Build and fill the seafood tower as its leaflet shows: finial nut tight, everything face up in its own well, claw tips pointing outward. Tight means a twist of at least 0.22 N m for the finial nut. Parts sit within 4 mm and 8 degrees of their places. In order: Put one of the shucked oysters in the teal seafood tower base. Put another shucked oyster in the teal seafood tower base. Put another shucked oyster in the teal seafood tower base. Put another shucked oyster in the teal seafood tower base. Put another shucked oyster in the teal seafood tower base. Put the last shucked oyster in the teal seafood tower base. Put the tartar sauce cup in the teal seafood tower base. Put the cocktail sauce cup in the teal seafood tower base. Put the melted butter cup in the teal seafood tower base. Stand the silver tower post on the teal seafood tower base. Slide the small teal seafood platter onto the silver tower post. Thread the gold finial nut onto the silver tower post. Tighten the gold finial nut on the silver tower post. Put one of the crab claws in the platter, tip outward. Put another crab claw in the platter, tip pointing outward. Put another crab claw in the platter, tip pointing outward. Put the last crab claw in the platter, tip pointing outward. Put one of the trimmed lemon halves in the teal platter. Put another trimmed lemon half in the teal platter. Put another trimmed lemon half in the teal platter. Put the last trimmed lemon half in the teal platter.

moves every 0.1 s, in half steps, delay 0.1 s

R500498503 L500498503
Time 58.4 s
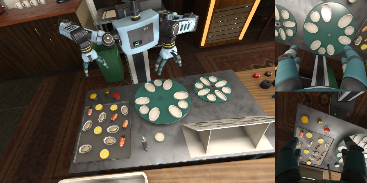C550 R416631410501600501593498537112t519434631i519566631m481566631r481434631e368588469 L523631397500600503408501461112t519566631i519434631m481434631r481566631e562603457

B504500500
B514499500
R503500500 B527497500
L505504494 B538495501
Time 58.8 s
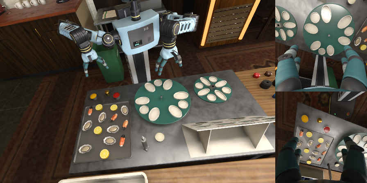C550 R417631408502600501593498537112t519434631i519566631m481566631r481434631e369588467 L524630395500600502408501461112t519566631i519434631m481434631r481566631e563603454

B545495501
B548495500
B547495500
B541496501
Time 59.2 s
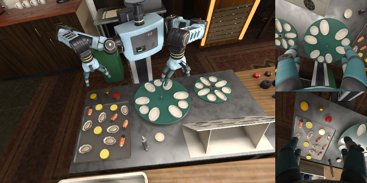C550 R424631386501600501593498537112t519434631i519566631m481566631r481434631e375588449 L530631374500600503408501461112t519566631i519434631m481434631r481566631e568603437

B531497501
B518498500
hold
hold
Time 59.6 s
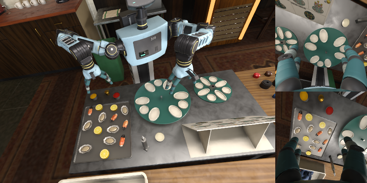C550 R427631375501600501593498538112t519434631i519566631m481566631r481434631e379588436 L534631363500600503408501461112t519566631i519434631m481434631r481566631e573603424

hold
hold
hold
hold
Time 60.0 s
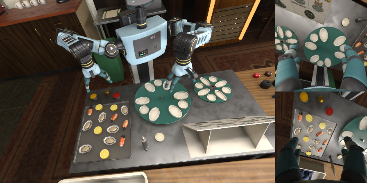C550 R427631377501600501593498537112t519434631i519566631m481566631r481434631e379588436 L533631364500600503408501461112t519566631i519434631m481434631r481566631e572603423

hold
hold
hold
hold
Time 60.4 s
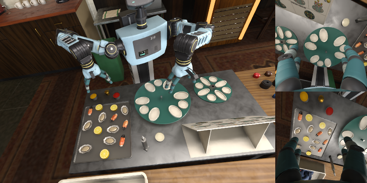C550 R427631377502600501593498537112t519434631i519566631m481566631r481434631e379588435 L533631364500600503408501461112t519566631i519434631m481434631r481566631e572603423

hold
R501508491500494500500t500502501i500497501m500497501r500503501 L516500509e516494509
R501516481500488500500t500506502i500490503m500490503r500510503 L532502521e534488517
R503528465500478500500t500504501i500495502m500495502r500505502 L553502533e557482534
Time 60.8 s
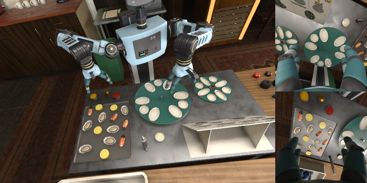C550 R427632375502600501592498539112t519435632i519565632m481565632r481435632e379588435 L534631364500600503408501461112t519566631i519434631m481434631r481566631e573603424

R502538452500472500500t500510503i500484504m500484504r500516504 L569504545e569476548
R502548440500464500500t500501499i500500498m500500498r500500498 L586506552e580472560
R499556433497460500500t500506502i500490502m500490502r500510502 L598508559
R498560427497456500500t500497498i500506497m500506497r500494497 L605508563
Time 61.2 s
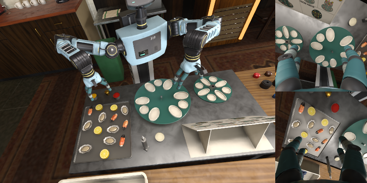C550 R427639367502600503584497554097t519442633i519555634m481555634r481445634e378591427 L546632371500600502408501461112t519566631i519434631m481434631r481566631e584599431

R498562427497456500500t500500498i500502497m500502497r500498497 L608510566
R500562426497454500500t500498497i500504497m500504497r500496497 L608510566e572512577
R501564424497454500500t500503498i500500498m500500498r500500498 L609508564
R501566424497454500500t500504499i500497499m500497499r500503499 L606508565
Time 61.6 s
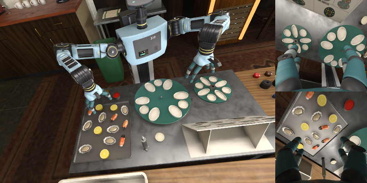C550 R427649355501600503567497574099t519442631i519557631m481557631r481443631e378599415 L564634381500600502408501461112t519566631i519434631m481434631r481566631e598600444

R500566426497456500500t500505500i500496500m500496500r500504500 L606506565
R499568423497456500500t500506500i500495500m500495500r500505500 L606508565
R500572421497456500500t500506500i500495500m500495500r500505500 L608510566
R502582422497456500500t500506500i500495500m500495500r500505500 L611510565
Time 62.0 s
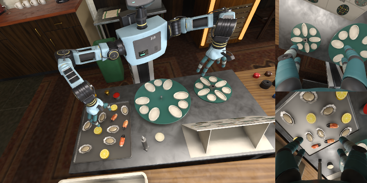C550 R426661342501600503546497589089t519448631i519553631m481553631r481447631e382603405 L581635392500600502408500461112t519566631i519434631m481434631r481566631e608603457

R504590424496460499500i500495500m500495500r500505500 L609510564
R504596434496468499500t500507501i500491501m500491501r500509501 L604510561
R504594446496478499500t500512500i500483500m500483500r500517500 L595510559
R503584458496486499500t500503500i500497500m500497500r500503500 L580508553
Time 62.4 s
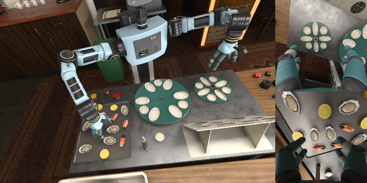C550 R426676330500600504526496597075t519455631i519546631m481546631r481454631e391599394 L599637402499600502408500461112t519566631i519434631m481434631r481566631e613608471

R502570467496490499500t500497500i500503500m500503500r500497500 L566504545
R502552477496492499500 L551502535
R501538486 L537502524
L521502515
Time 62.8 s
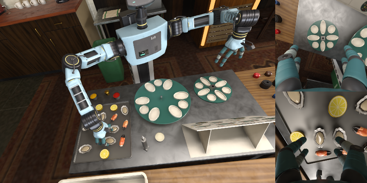C550 R426688324500600503520497598074t519455631i519545632m481545632r481455632e398602387 L610638409499600503408500461112t519566631i519434631m481434631r481566631e615610479

R501508498i500501499m500501499 L510500507
Le499492502
hold
hold
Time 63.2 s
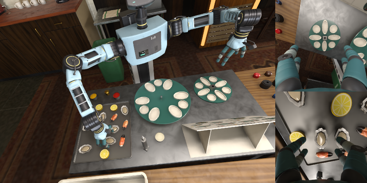C550 R427689323500600502519498598076t519454631i519546631m481546631r481454632e399602386 L612638410500600503408501461112t519566631i519434631m481434631r481566631e615610481

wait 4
L499498504
R499498504
hold
hold
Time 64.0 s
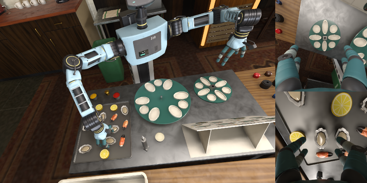C550 R427689323500600502519498598076t519454631i519546631m481546631r481454632e399602386 L612638410500600503408501461112t519566631i519434631m481434631r481566631e615610481

hold
R499504502t500503499i500497500m500497500r500503499
R499510502t500503500i500494501m500493501r500504500
R499520502t500504500m500495501r500503500
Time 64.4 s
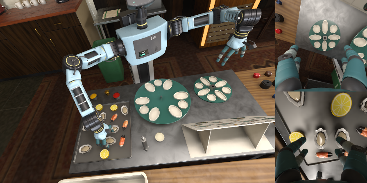C550 R426690323500600502519498598074t519456631i519545631m481545631r481455631e398602386 L612638410500600503408501461112t519566631i519434631m481434631r481566631e615610481

R500526503t500506500i500495500m500495500r500505500
R502532501i500496500m500496500
R502534501t500505500i500496500m500496500r500504500
R499534502t500501500i500499500m500499500r500500499
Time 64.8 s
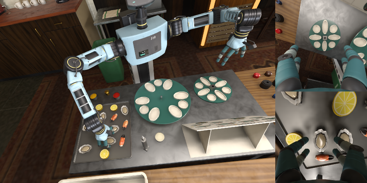C550 R427694323500600502519498598062t519461631i519540631m481539631r481460631e399604385 L612638410500600503408501461112t519566631i519434631m481434631r481566631e615610481

R499528502t500504500i500494500m500494500r500506500
R499522502t500501500i500498500m500498500r500503500
R499516502t500505500i500494500m500494500r500507500
Rt500499500i500501500m500501500r500501500
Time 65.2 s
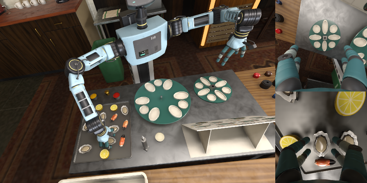C550 R427699323500600502519498598056t519464631i519536631m481536631r481463631e401605384 L612638410500600503408501461112t519566631i519434631m481434631r481566631e615610481

Rt500499500i500501500
Rr500498500
Rt500505500i500495500m500495500r500505500
Rt500505500i500495500m500495500r500505500
Rt500505500
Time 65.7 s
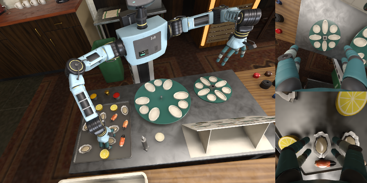C550 R427700323500600502519498598055t519464631i519536631m481536631r481465631e401606383 L612638410500600503408501461112t519566631i519434631m481434631r481566631e615610481

Rt500505500i500495500m500495500r500505500
Rt500505500i500495500m500495500r500505500
Rt500505500i500495500m500495500r500505500
Rt500505500i500494500m500494500r500505500
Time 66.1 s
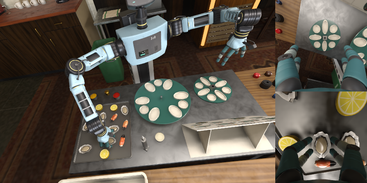C550 R427700323500600502519498598042t519471631i519530631m481530631r481471631e401606383 L612638410500600503408501461112t519566631i519434631m481434631r481566631e615610481

Rt500502499i500497499m500497499r500503499
Rt500506499i500490498m500490498r500509498
Rt500510497i500484495m500484495r500515495
Rt500511497i500482495m500482495r500517495
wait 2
R499490504
R499480504
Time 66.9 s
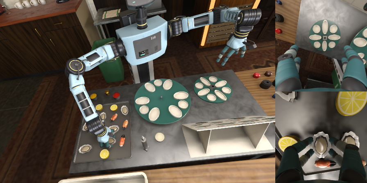C550 R427700323500600502519498598037t519474631i519527631m481527631r481473631e401606383 L612638410500600503408501461112t519566631i519434631m481434631r481566631e615610481

R499462504
R501446506
R505426511
R512412518500498500500e476476527
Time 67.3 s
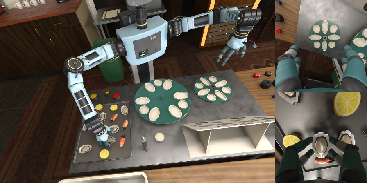C550 R427695324500600502519498598037t519474631i519527631m481527631r481473631e400604385 L612638410500600503408501461112t519566631i519434631m481434631r481566631e615610481

R529416538500496500500
R548432560500494500500
R565454577502492501500
R575472587503490500500
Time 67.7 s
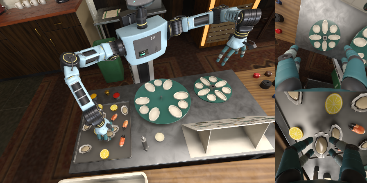C550 R431682329500600501518499598037t519474631i519527631m481527631r481473631e395600391 L612638410500600503408501461112t519566631i519434631m481434631r481566631e615609481

R580480590503490500500
R581484593503490500500
R580484595501490498500
R577486598501490498500
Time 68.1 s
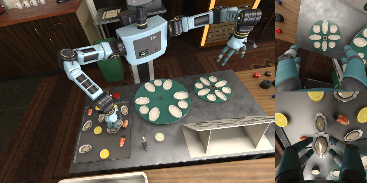C550 R443678343500600501512499599037t519474631i519527631m481527631r481473631e393596394 L612638410500600503408501461112t519566631i519434631m481434631r481566631e615609481

R574486598501490498500
R574488598503490500500e521476495
R577488598503490500500
R580490597503488500500
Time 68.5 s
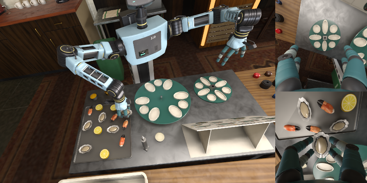C550 R456676358499600501507499600037t519474631i519527631m481527631r481473631e395592394 L612638410500600503408501461112t519566631i519434631m481434631r481566631e615609481

R580490597501488498500
R578492596501490498500
R575496594502490497500
R569506585504490498500e563482471
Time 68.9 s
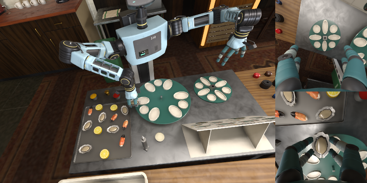C550 R470674374499600500500500600037t519474631i519527631m481527631r481473631e403585392 L612638410500600503408501461112t519566631i519434631m481434631r481566631e615610481

R552522565e549508464
R534538545e534528460
R517542525502498497500e519534467
R505538514e508532476
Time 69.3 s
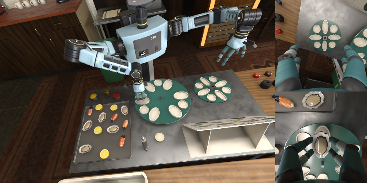C550 R479677385499600501496499600037t519474631i519527631m481527631r481473631e413584387 L612638410500600503408501461112t519566631i519434631m481434631r481566631e615609481

R500524507
R498512503
hold
hold
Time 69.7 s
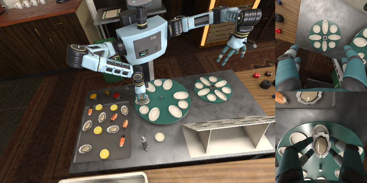C550 R480682387500600502495498600037t519474631i519527631m481527631r481473631e414588384 L612638410500600503408501461112t519566631i519434631m481434631r481566631e615610481

hold
hold
hold
R497500500
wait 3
R499504502
R497508500
R497514500500498500500
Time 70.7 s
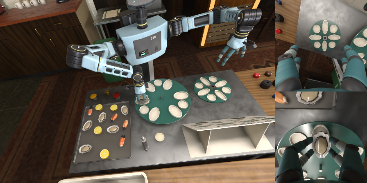C550 R480682387500600502495498600037t519474631i519527631m481527631r481473631e413588384 L612638410500600503408501461112t519566631i519434631m481434631r481566631e615610481

R497518500
R497520500
R497518500500498500500
R497516500
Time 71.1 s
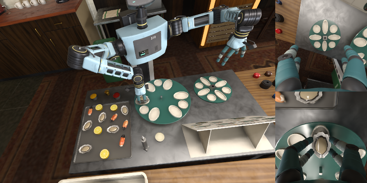C550 R480685387500600502495498600037t519474631i519527631m481527631r481473631e415589383 L612638410500600503408501461112t519566631i519434631m481434631r481566631e615610481

R497512500498498499500t500507498i500487496m500487496r500512497
Rt500503499i500496499m500496499r500504499
Rt500499500i500501500m500501500r500499500
Rt500497500i500503500m500503500r500497500
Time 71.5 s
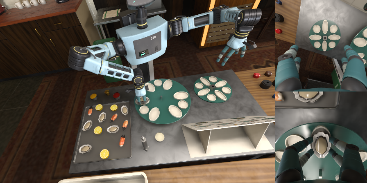C550 R480687386500600502494498600038t519473630i519527631m481528631r481473631e416589382 L612638410500600503408501461112t519566631i519434631m481434631r481566631e615610481

Rt500495500i500505500m500505500r500495500
Rt500491500i500509500m500508500r500491500
Ri500507500r500493500
Rt500496500i500504500m500504500
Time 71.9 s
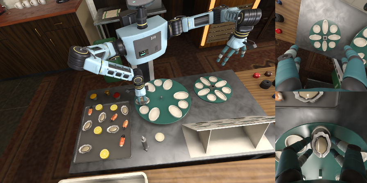C550 R480687386500600502493498600051t519466631i519534631m481534631r481467631e415589382 L612638410500600503408501461112t519566631i519434631m481434631r481566631e615610481

hold
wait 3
R499490502
R499478502t500499500i500501500m500501500r500499500
R499466502
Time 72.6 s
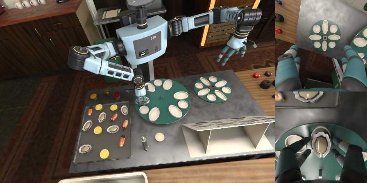C550 R480687386500600502493498600056t519464630i519536631m481536631r481464631e415589382 L612638410500600503408501461112t519566631i519434631m481434631r481566631e615610481

R499458502t500498500i500502500m500502500r500498500
R499454502e483492513
R499456502m500501500
R498464503
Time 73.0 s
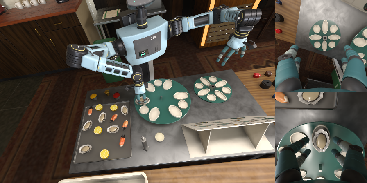C550 R480681386500600501494499600058t519463630i519537631m481537631r481463631e413587385 L612638410500600503408501461112t519566631i519434631m481434631r481566631e615610481

R498474503
hold
R497492500
hold
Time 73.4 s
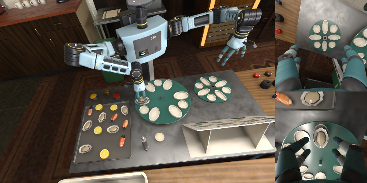C550 R480676387500600501493499600059t519462630i519538631m481538631r481462631e410586386 L612638410500600503408501461112t519566631i519434631m481434631r481566631e615609481

hold
R499500502
hold
R497500500
R492498494499502502500
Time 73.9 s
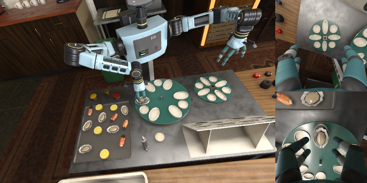C550 R480675386500600502493498600059t519462630i519538631m481538631r481462631e410586386 L612638410500600503408501461112t519566631i519434631m481434631r481566631e615609481

R482494480496504502500
R471488462492508504500e483494517
R457482444488512503500e473488527
R441476428485516504500e463486537
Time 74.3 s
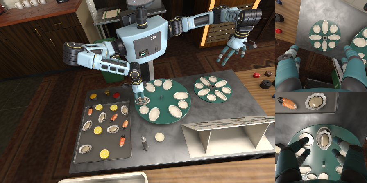C550 R477674382499600499496501600059t519462630i519538631m481538631r481462631e408586388 L612638410500600503408501461112t519566631i519434631m481434631r481566631e615609481

R427470417482518504500e454486543
R411464411482522504500e448492551
R395460409482524504500e441496558
R383460413483526503500e437506563
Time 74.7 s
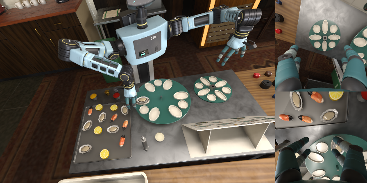C550 R465670368497599490507510599059t519462630i519538631m481538631r481462631e400585395 L612638410500600503408501461112t519566631i519434631m481434631r481566631e615610481

R374464421487526501500e435516566
R370472433490526500500
R371484446494524498500
R379498459496520495500e441554554
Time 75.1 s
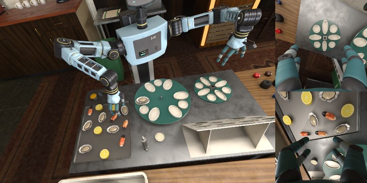C550 R444664354496599484522516596059t519462630i519538631m481538631r481462631e388588406 L612638410500600503408501461112t519566631i519434631m481434631r481566631e615610481

R392512471501514491500e447568543
R412528481504506491500e453580530
R435540487509498491500e464586516
R457550491511492491500e476588500
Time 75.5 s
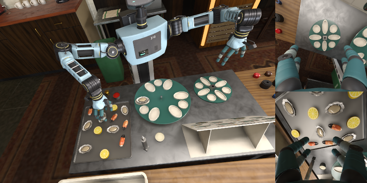C550 R427666349501599486530513595059t519462630i519538631m481538631r481462631e379598415 L612638410500600503408501461112t519566631i519434631m481434631r481566631e615609481

R477554491513486492500e487586488
R497554490512480494500e495580476
R510552490510474497500
R518544488510470500500e510556463 Le501496498
